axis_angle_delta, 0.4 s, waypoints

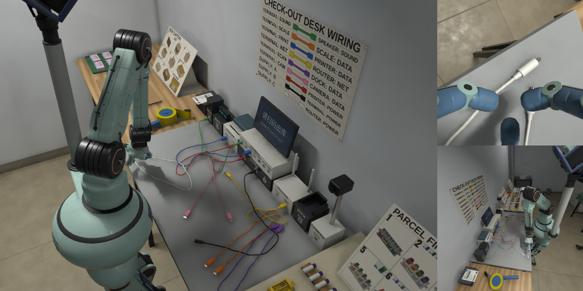R 163 327 46, -4 50 -87, 83 50 25, 24, tips 0 -20 132, 17 10 133, -17 10 133. Base. Camera -78 -919 1112, 36 68 -63, 88 -47 0

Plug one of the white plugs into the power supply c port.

position: -0.1 4.4 -3.4; rotation: -0.05 0.28 -0.96 1.4; gripper: 2.4; index: 0.0 0.0 0.0; middle: 0.0 0.0 0.0
